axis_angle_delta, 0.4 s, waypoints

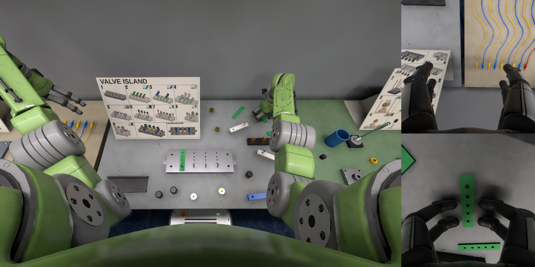R 595 -336 -3, 0 0 -100, 28 -96 0, 34, tips 18 -25 130, 18 25 130, -18 25 130, -18 -24 130. L 465 515 259, 0 0 -100, 0 100 0, 126, tips 18 74 147, 18 -74 147, -18 -74 147, -18 74 147. Base. Head 0 62. Camera 98 1 751, 47 0 -88, 0 -100 0

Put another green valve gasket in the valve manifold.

right position: 0.0 0.0 -0.1; gripper: 2.2; thumb: 0.0 0.7 0.0; index: 0.0 -0.5 0.0; middle: 0.0 -0.5 0.0; ring: 0.0 0.4 0.0
left position: 0.0 0.0 0.0
base: 0.0 0.0 0.0
head: 0.0 -0.1
